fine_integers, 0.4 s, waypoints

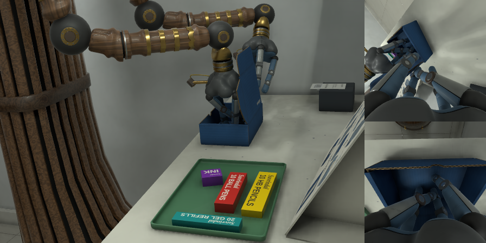R 518 56 831, 3 8 -100, 72 69 7, 0, tips 0 28 160, 32 5 189, -1 37 191, -27 3 189. L 566 251 912, -2 -64 -77, -29 74 -61, 0, tips 0 -27 161, 32 -5 189, -4 -34 190, -32 -3 190. Base. Camera 836 -1154 1254, -35 89 -30, 94 34 -9
51845,5583,83078,-12293,-28810,-1306,0,0,2845,15985,3159,493,18947,-118,3667,19057,-2703,264,18890,56588,25064,91202,4031,-28182,10190,0,0,-2669,16132,3164,-524,18947,-367,-3377,18967,-3231,-339,19004,0,0,0

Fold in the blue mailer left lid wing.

51456,5591,81924,-12055,-28552,-1480,0,0,3054,15838,3157,488,18967,-118,3202,18961,-4233,769,18997,54335,20715,91107,9440,-26273,11445,0,0,-2754,16045,3185,-453,18948,149,-2925,18961,-3218,-345,19002,-9,-4,1
